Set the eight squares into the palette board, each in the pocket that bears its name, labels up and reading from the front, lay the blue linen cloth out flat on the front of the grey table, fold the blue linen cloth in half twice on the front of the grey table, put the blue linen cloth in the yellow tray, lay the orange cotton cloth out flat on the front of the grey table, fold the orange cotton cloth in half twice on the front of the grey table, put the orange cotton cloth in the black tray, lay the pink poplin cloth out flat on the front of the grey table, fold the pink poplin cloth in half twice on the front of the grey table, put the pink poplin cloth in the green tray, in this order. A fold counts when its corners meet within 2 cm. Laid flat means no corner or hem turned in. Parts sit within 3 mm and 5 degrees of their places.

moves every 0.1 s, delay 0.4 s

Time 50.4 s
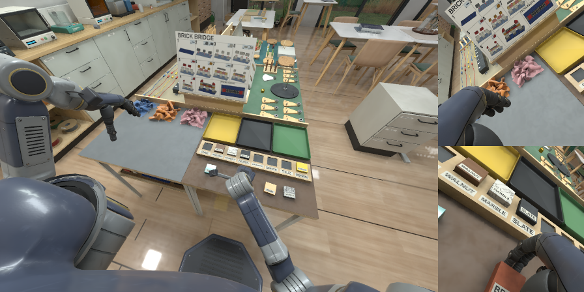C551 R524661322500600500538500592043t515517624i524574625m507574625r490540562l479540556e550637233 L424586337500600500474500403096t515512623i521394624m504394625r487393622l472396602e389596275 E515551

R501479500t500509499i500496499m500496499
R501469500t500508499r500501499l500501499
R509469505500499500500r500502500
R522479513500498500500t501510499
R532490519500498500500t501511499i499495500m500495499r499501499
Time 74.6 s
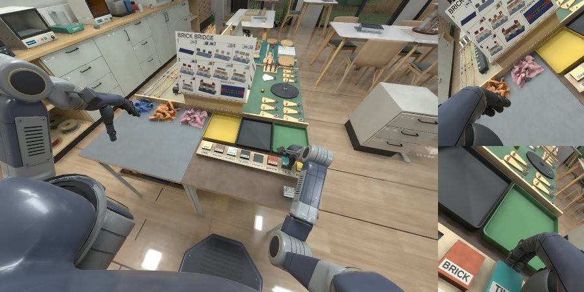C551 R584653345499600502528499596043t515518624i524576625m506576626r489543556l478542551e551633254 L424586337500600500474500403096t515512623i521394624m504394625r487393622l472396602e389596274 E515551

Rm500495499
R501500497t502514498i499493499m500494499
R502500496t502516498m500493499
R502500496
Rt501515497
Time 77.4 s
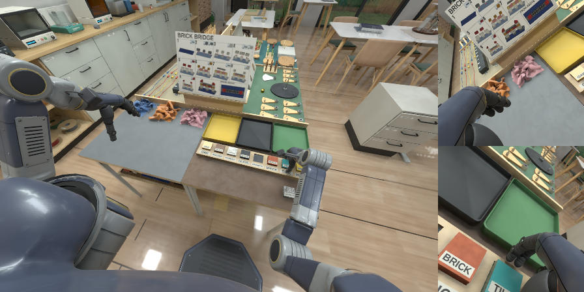C551 R585656344500600501530499596066t515507624i524587625m507588626r490542560l478541555e551633252 L424586337500600500474500403096t515512623i521394624m504394625r487393622l472396602e389596274 E515551

R500489499
R500482495r500500501l500500501
R499477489
R498481479500499500500
R496491468499498500500
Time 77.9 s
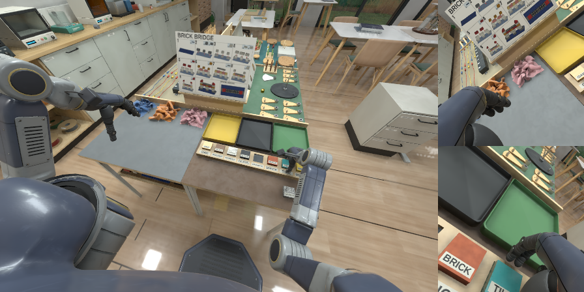C551 R585655344500600501530499596067t515506624i524587625m507588626r490540565l479539559e551633252 L424586337500600500474500403096t515512623i521394624m504394625r487393622l472396602e389596274 E515551

R495500462499498500500
R493503462500498500500
R492502463500498501500
R493500464499498501500
R495503467499498500500
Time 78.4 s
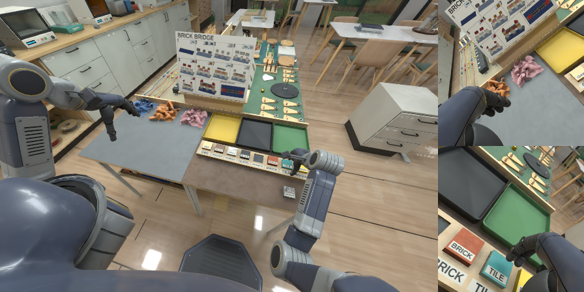C551 R583647333500600501528499596067t515506624i524587625m507588626r490540566l479539560e551634249 L424586337500600500474500403096t515512623i521394624m504394625r487393622l472396602e389596274 E515551

R495509472499498500500
R496512481
R498512492
R500509498
hold
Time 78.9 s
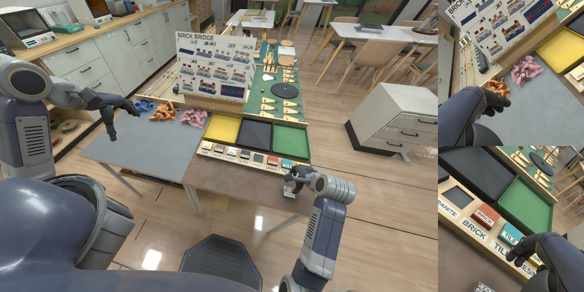C551 R580648315500600500524500597067t515506624i524587625m507588626r490540566l479539560e553637229 L424586337500600500474500403096t515512623i521394624m504394625r487393622l472396602e389596275 E515551

hold
hold
R500502499
R500505499
R501508499
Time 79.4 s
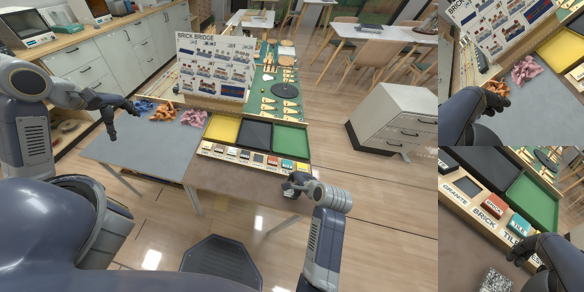C551 R579653311500600500524500597067t515506624i524587625m507588626r490540566l479539560e554637220 L424586337500600500474500403096t515512623i521394624m504394625r487393622l472396602e389596275 E515551

R501511499
R501512498
R500510498
R500507499
R500505500
hold
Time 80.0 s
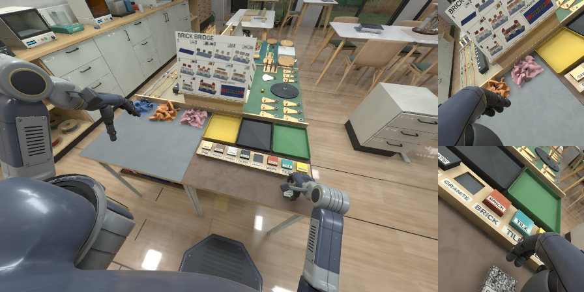C551 R579656311500600500524500597067t515506624i524587625m507588626r490540566l479539560e554637219 L424586337500600500474500403096t515512623i521394624m504394625r487393622l472396602e389596275 E515551

hold
hold
Rt500508500i500491500m500492500
Rt500512500i500488500m500488500
Rt500511500i500490500m500489500
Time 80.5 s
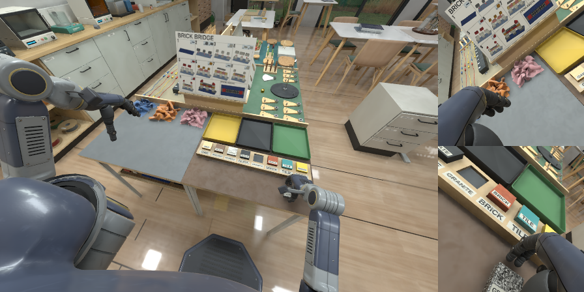C551 R578660311500600500524500597067t515506624i524587625m507588626r490540566l479539560e554637217 L424586337500600500474500403096t515512623i521394624m504394625r487393622l472396602e389596275 E515551

Rt500505500i500498500m500498499
Rt501511498i499495499m500496498r500500498l500501498
Rt501519496i499491498m499492497r500500497l501500497
Rt501520496i499489498m499491498r500500497l501500497
Rt501520496i499487498m500489498r500500497l501500497
Rm500489498r500500497
Ri499488498r500500497l500500498
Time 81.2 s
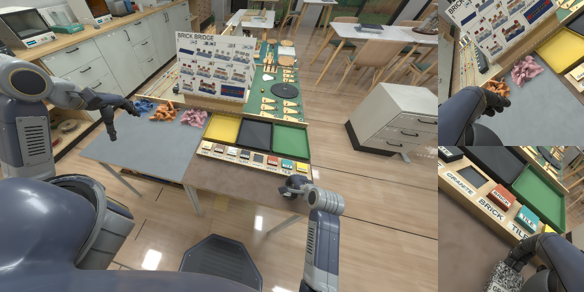C551 R578660311500600500524500597045t515517624i524577625m507577625r490540566l479539559e554637217 L424586337500600500474500403096t515512623i521394624m504394625r487393622l472396602e389596275 E515551

Rt502519496i499489498m499491498r500500497l500500498
R501496499t502517497i499491499m500492498l500500498
R501490498t501516497r500501498l500501498
R500480499t501515498i499491499m500493499r500501498
R499470500t501514498l500501499
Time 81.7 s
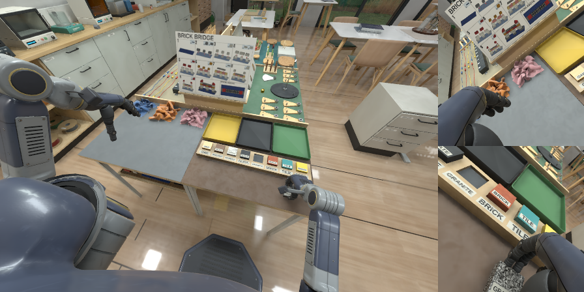C551 R578660311500600500524500597043t515518624i524575625m506576625r490540561l479539555e554637216 L424586337500600500474500403096t515512623i521394624m504394625r487393622l472396602e389596275 E515551

R495470508i499492499r500501499l500501499
R487479521t501513498i499493499m500495498
R480489531500501500500t501512498i499494499r499501499l500501499
R478496534t500511499m500496499r499501499
R479499534i500494499r500501499
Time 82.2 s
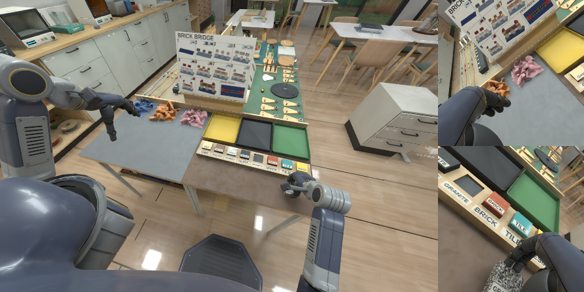C551 R578652311500600500524500597043t515517624i524575626m507576625r490541557l479540552e554637221 L424586337500600500474500403096t515512623i521394624m504394625r487393622l472396602e389596275 E515551

R479498534501501500500t501512498m499495499r500502499e490495529
R478498534
R477499534500501500500
R479499534500501500500
R478499535501501500500i499493499
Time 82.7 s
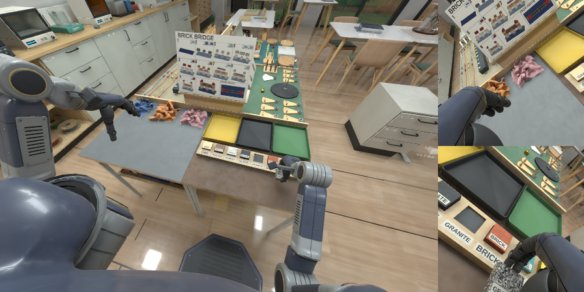C551 R568647327500600499525501597044t515517625i524575626m507576625r490542556l478542551e551637238 L424586337500600500474500403096t515512623i521394624m504394625r487393622l472396602e389596275 E515551

R481502531t501513498m500494499
R483508525
R489512516
R495512506501501500500
R499509499
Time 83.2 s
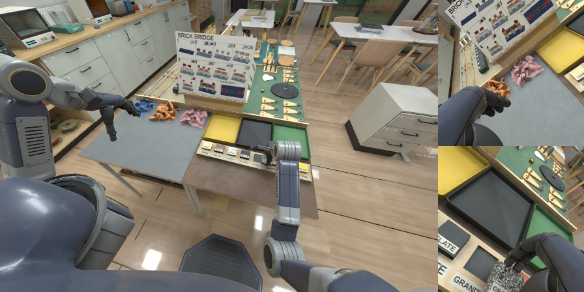C551 R556646347500600499527501596044t515517624i524576626m506576625r490543556l478542551e546632253 L424586337500600500474500403096t515512623i521394624m504394625r487393622l472396602e389596274 E515551

R501504498
Rt501512498
R501499499
hold
R501500499502500501500
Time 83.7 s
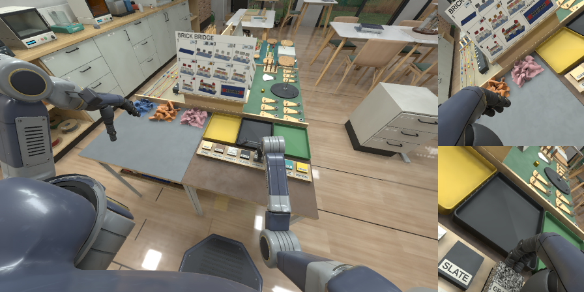C551 R551652354500600500528500596044t515517624i524576626m506576625r490543556l478542551e544631257 L424586337500600500474500403096t515512623i521394624m504394625r487393622l472396602e389596274 E515551

R501501498505499501500
R502502498506499502500
R502503498505500502500
R501503499503500502500
R500502499502500501500
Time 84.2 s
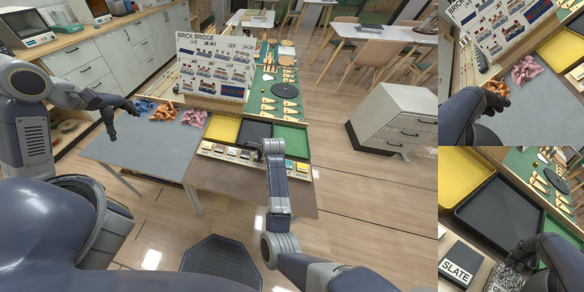C551 R551653355500600502528498596044t515517624i524576626m506576625r490543556l478542551e544631256 L424586337500600500474500403096t515512623i521394624m504394625r487393622l472396602e389596274 E515551

R501501498
R502501497
R503501496
R503500496
R502500497498500500500
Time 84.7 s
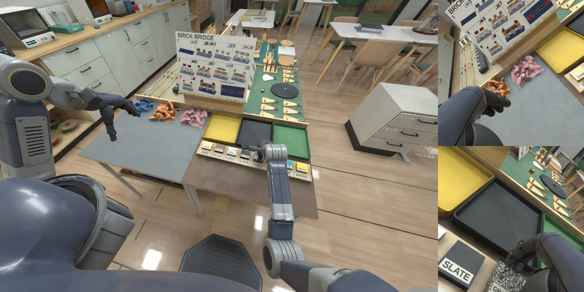C551 R551654355497600509527492596044t515517624i524575626m506576625r490543556l478542551e546633252 L424586337500600500474500403096t515512623i521394624m504394625r487393622l472396602e389596274 E515551

R501501499497500498500
R500501500496500497500
R500501501495500497500t499512498
R500501501496500498500
R500502500
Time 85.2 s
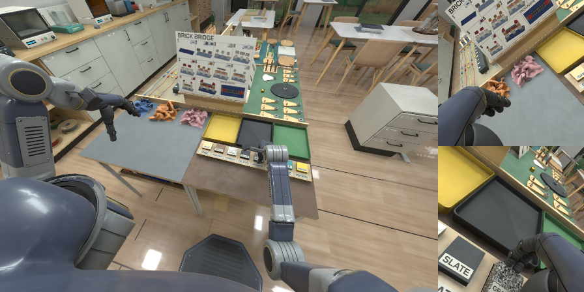C551 R552655354497600507527494596044t516517624i524576626m506576625r490543556l478542551e546633251 L424586337500600500474500403096t515512623i521394624m504394625r487393622l472396602e389596274 E515551

hold
R500501499
hold
Rt499513498m500494498
Rt499514498
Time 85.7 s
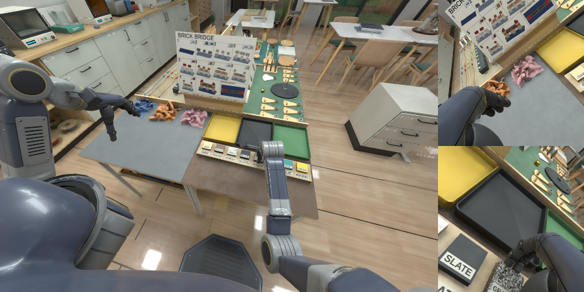C551 R551656354501600501527498596044t515517624i524576626m506576625r490543556l478542551e545632255 L424586337500600500474500403096t515512623i521394624m504394625r487393622l472396602e389596274 E515551

R501501499t500507499i500496499m500497499
Rt501500500i500500501m500500501
Rt500498500i500502500m500502500
Rt500497500i500503500m500503500
Rt500497500i500504500m500504500
Rt500492500i500508500m500508500r500499502l500499501
Rt500489500i500508500m500509500r500496504l501497503
Rt500488500m500506500r500499505l501498505
Rr500499503
Rt499495500r500501504l500500502
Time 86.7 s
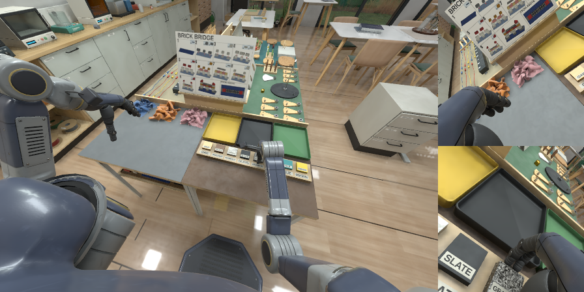C551 R551656354501600501527498596051t515514624i524580626m506580626r490543556l478542551e545632255 L424586337500600500474500403096t515512623i521394624m504394625r487393622l472396602e389596274 E515551

Rl500500503
Rt499500500r500501503
R500495499t500502500r500500502
R500488499l500500502
R502478498t500504500r500499501
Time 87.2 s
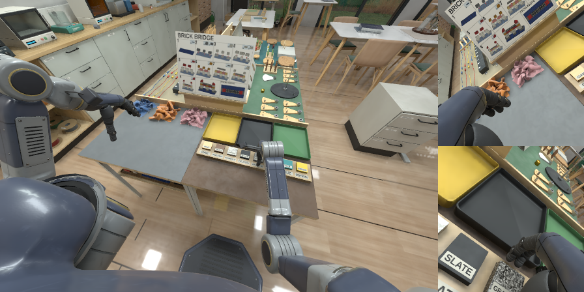C551 R551656354501600501527498596071t515501624i524587626m506587626r490541562l479539556e545632255 L424586337500600500474500403096t515512623i521394624m504394625r487393622l472396602e389596274 E515551

R504469496t500504500r500499501
R508466488
R514469477
R519475469499500501500
R522478465
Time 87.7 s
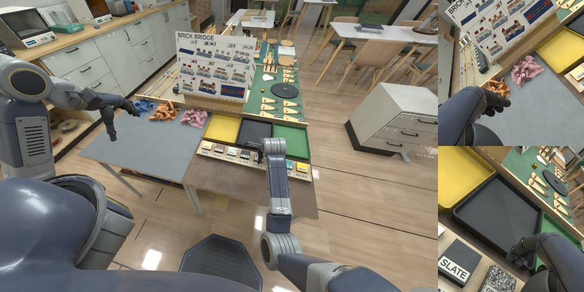C551 R552649354501600502527498596068t515504624i524587626m506587626r490541565l478539559e545631256 L424586337500600500474500403096t515512623i521394624m504394625r487393622l472396602e389596274 E515551

R523480463499499500500
R523481463499499500500
R521482465
R518483469499500501500
R515487476
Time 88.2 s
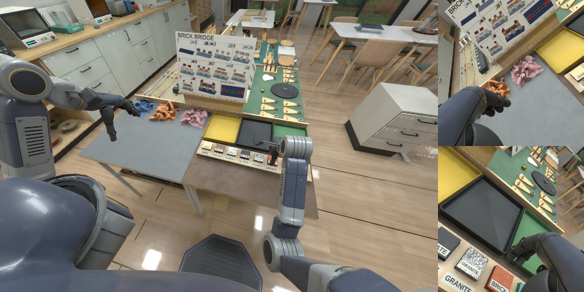C551 R560634340501600501527498596066t515506624i524587626m506587626r490540566l478539560e546632255 L424586337500600500474500403096t515512623i521394624m504394625r487393622l472396602e389596274 E515551

R510491484
R505495490499499500500
hold
R501499498
hold
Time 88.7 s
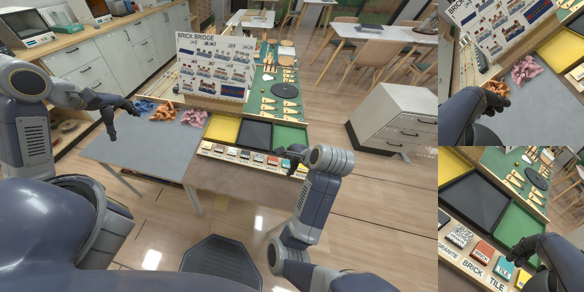C551 R570626324500600501526499597066t515506624i524587626m506587626r490540566l478539560e549633252 L424586337500600500474500403096t515512623i521394624m504394625r487393622l472396602e389596275 E515551

hold
B500501500
B500505500
B501511500
B501518500
B501523500
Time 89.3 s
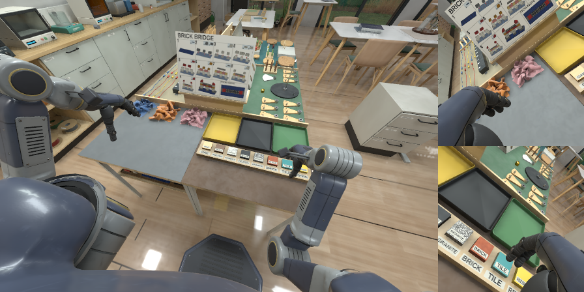C551 R570625322500600500525500597066t515506624i524587626m506587626r490540566l478539560e549633252 L424586337500600500474500403096t515512623i521394624m504394625r487393622l472396602e389596274 E515551

B501529500
B501534500
B502539500
B502543500
B502548501
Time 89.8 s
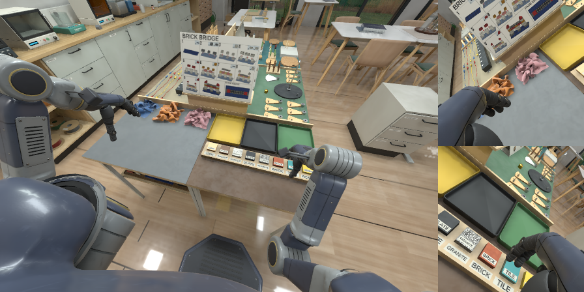C551 R569618323500600500525500597066t515506624i524587626m506587626r490540566l478539560e550627252 L422579337500600500475500403096t515512623i521394624m504394625r487393622l472396602e389589274 E515551

B502552501
B503556500
B503559500
B503562500
B503564500
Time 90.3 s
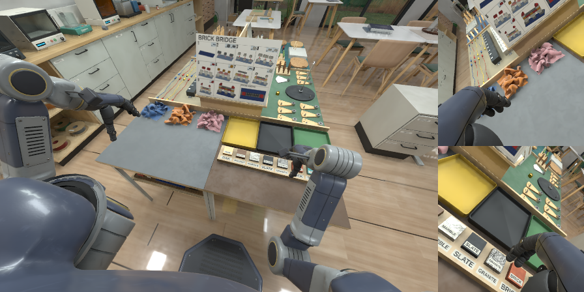C551 R565619325500600500525500597066t515506624i524587626m506587626r490540566l478539560e547627254 L419580339500600500475500403096t515512623i521394624m504394625r487393622l472396602e387590276 E515551

B503565500
B502566501
B502567501
B503568500
B504568500
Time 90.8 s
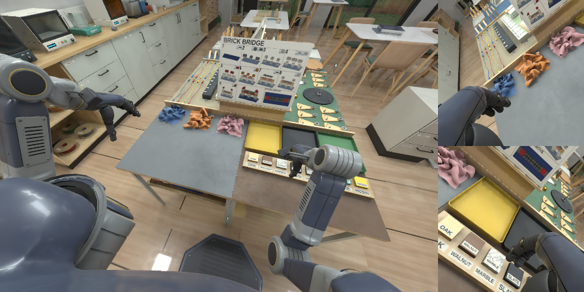C552 R566622324500600500527500596066t515506624i524587626m506587626r490540566l479539560e548630253 L420583341500600500473500404096t515512623i521394624m504394625r487393622l472396602e388592278 E515551

B503567500
B503565500
B503563500
B503560500
R502500499 B502557500
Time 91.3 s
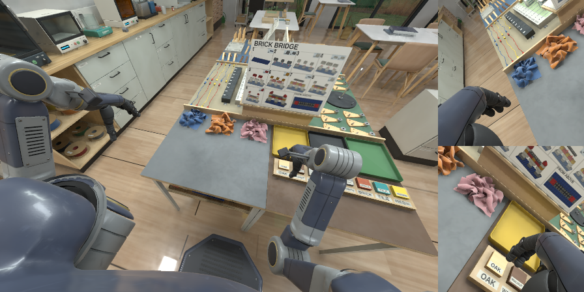C553 R562623324500600500525500597066t515506624i524587626m506587626r490540566l478539560e545631252 L416584338500600500475500403096t515512623i521394624m504394625r487393622l472396602e385594274 E515551

B502554501
B502551501
B502547500
B502542500
B502537500
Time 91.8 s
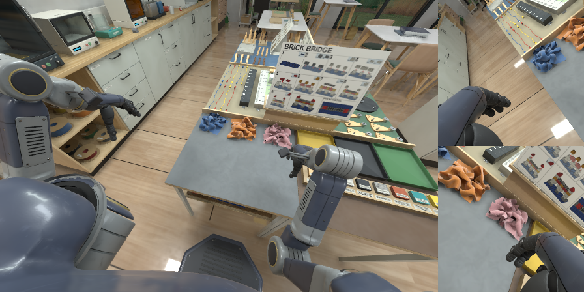C551 R568621324500600500524500597066t515506624i524587626m506587626r490540566l479539560e551630252 L422583337500600500475500403096t515512623i521394624m504394625r487393622l472396602e390592274 E515551

B502532500
B501527500
B501521500
B501515500
B500510500
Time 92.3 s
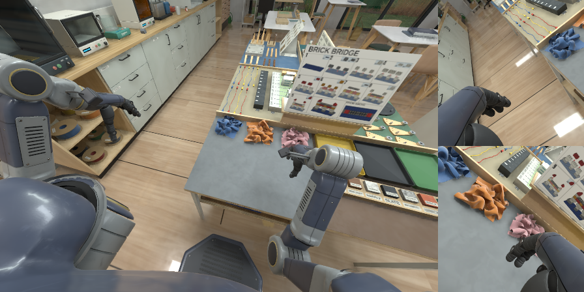C551 R572623326500600500525500597066t515506624i524587626m506587626r490540566l479539560e553631255 L425584340500600500475500403096t515512623i521394624m504394625r487393622l472396602e393593277 E515551

hold
hold
hold
hold
hold
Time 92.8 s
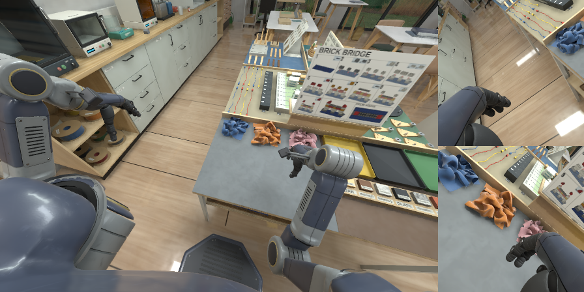C551 R575621323500600500526500597066t515506624i524587626m506587626r490540566l478539560e554629253 L429582339500600500473500404096t515512623i521394624m504394625r487393622l472396602e394591277 E515551

hold
hold
hold
hold
E492502
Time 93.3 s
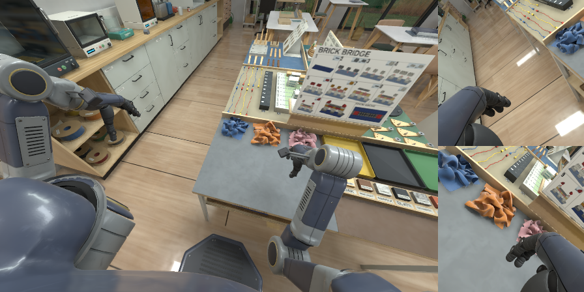C551 R575621323500600500526500597066t515506624i524587626m506587626r490540566l478539560e553629253 L428582340500600500473500404096t515512623i521394624m504394625r487393622l472396602e393591277 E515551

E472506
E449510
E440512
E452510
hold
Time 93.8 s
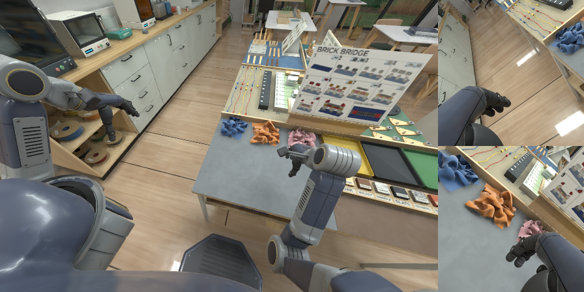C551 R574620324500600500526500597066t515506624i524587626m506587626r490540566l478539560e553629253 L428582339500600500474500403096t515512623i521394624m504394625r487393622l472396602e393591276 E514551

hold
hold
hold
hold
hold
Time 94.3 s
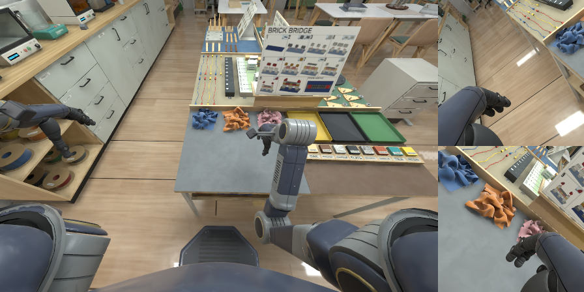C554 R543625339500600500500500600066t515506624i524587626m506587626r490540566l478539560e540633265 L397586317500600500499500400096t515512623i521394624m504394625r487393622l472396602e379596247 E500554

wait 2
Li501500500r500513502l500503502
Li502500500m501500500r501546492l502524507
Li502500500m502500500r502560468l506556494
Lr502547450l507559464
Lr502518458l504534454
Lr501503478l501506469
Ll500499488
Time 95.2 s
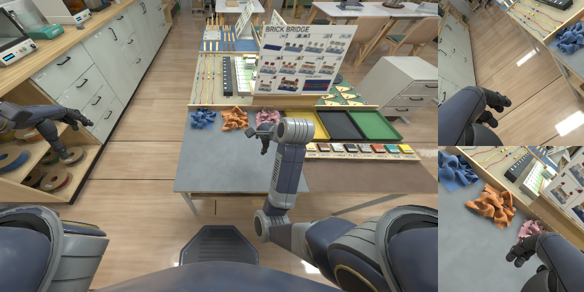C555 R543620336500600500500500600066t515506624i524587626m506587626r490540566l478539560e541628262 L398581313500600500500500400096t515512623i523395624m505394625r488429618l473414609e380591243 E500554

Lr500500497
L501500499r500500498l500500498
L500503497499499500500l500500498
L499509495498498499500
L498514492497497499500
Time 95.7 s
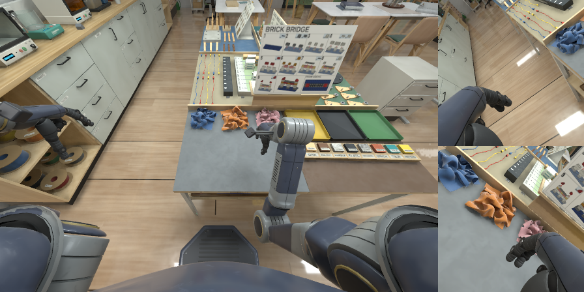C555 R543620336500600500500500600066t515506624i524587626m506587626r490540566l479539560e541628262 L398581313500600500500500400096t515512623i523394624m506394625r490460568l478461562e380591243 E500554

L497520490496496498500
L498525487495494498500
L499529485494494497500
L501533482493493497500
L504536480492493496500
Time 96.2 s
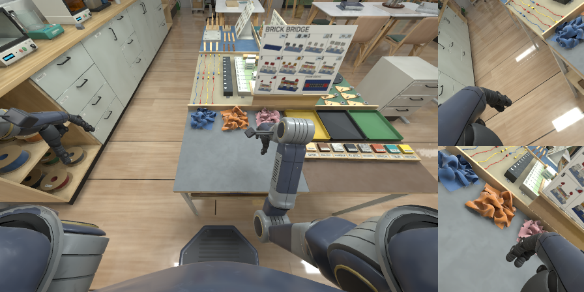C555 R543620336500600500500500600066t515506624i524587626m506587626r490540566l479539560e541628262 L397586310502600496503496400096t515512623i523394624m506394625r490460566l478461560e382593241 E500554

L508537479492493495500
L512538478492492494500
L517537478493492494500
L522535479494493493500
L527532482495493493500
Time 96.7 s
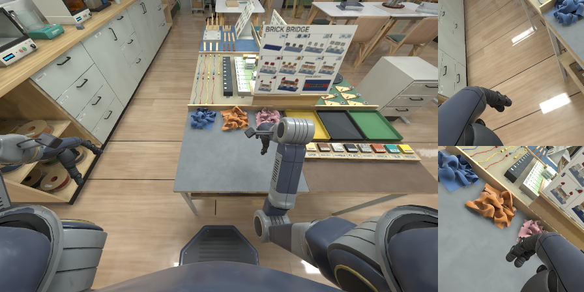C555 R543620336500600500500500600066t515506624i524587626m506587626r490540566l479539560e541628262 L397605301510598484515483403096t515512623i523394624m506394625r490460566l478461559e389604232 E500554

L531528486496493493500
L534523490497492492500e545524499
L535519496497486491500
L532517503496474489500e547519508
L528515510495463488500
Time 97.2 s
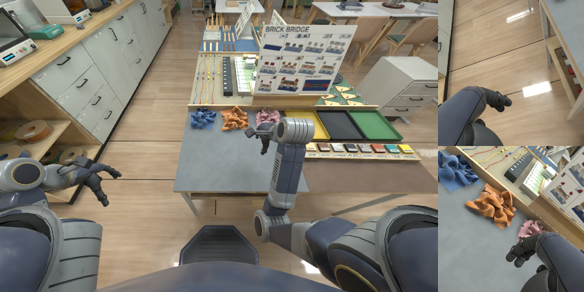C555 R543620336500600500500500600066t515506624i524587626m506587626r490540566l478539560e541628262 L409624290526594475525469408096t515512623i523394624m506394625r490460566l478461559e407618222 E500554

L525510516495460489500e544512518
L524506521497469491500e537508521
L525507525501492494500e534505524
L528509529505515497500
L528508532508527501500e524501528
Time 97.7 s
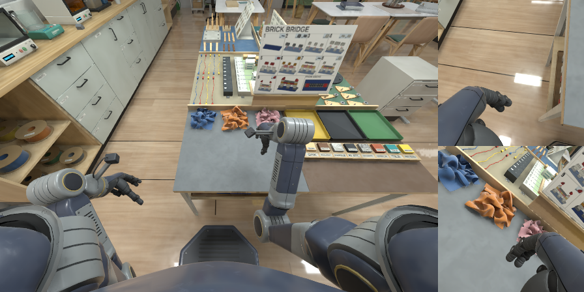C555 R543620336500600500500500600066t515506624i524587626m506587626r490540566l478539560e541628262 L427634292553584489556455430096t515512623i523394624m506394625r490460566l478461559e434630225 E500554

L527505534510530503500
L521500536512529506500e516498530
L519496536513528508500e509497528
L514492536513526509500
L510489535513524510500e504495528
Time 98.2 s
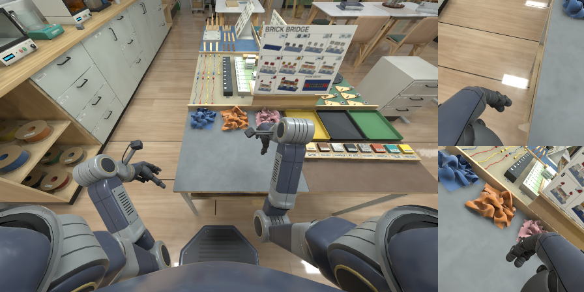C555 R543620336500600500500500600066t515506624i524587626m506587626r490540566l479539560e541628262 L441638308557581488546456423096t515512623i523394624m506394625r490460566l478461559e451632238 E500554

L506488533513521512500
L503487531513519513500e498495523
L501486529511518512500
L498487525510515512500e495494520
L497488522509513511500
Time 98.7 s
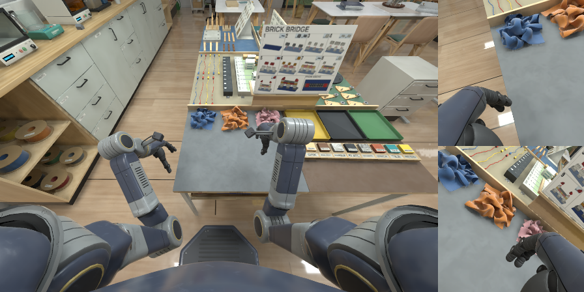C554 R541625340500600500499500600066t515506624i524587626m506587626r490540566l478539560e539633266 L447639331535592484507481402096t515512623i523394624m506394625r490460566l478461559e456635259 E500554

L496489518507511510500
L497490515506509509500e495496512
L497492510504506507500
L498495506503504504500
L499496503502502502500
